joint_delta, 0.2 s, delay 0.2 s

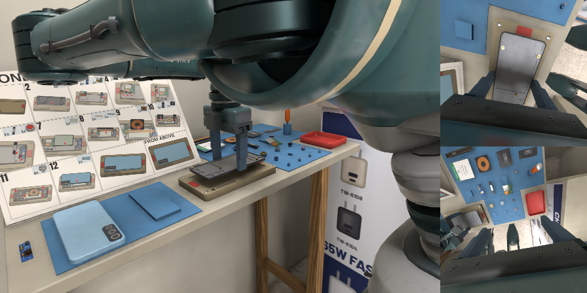R joints 104 55 -80 116 -73 105 -116, 380 -220 239, 0 0 -100, 0 -100 0, 110. L joints 85 23 -97 113 -98 84 2, 356 33 43, 0 0 -100, -100 -1 0, 77. Torso joints 381. Base. Camera -116 395 271, 77 -56 -31, -60 -80 -6

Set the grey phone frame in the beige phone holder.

L489498491497485491500485
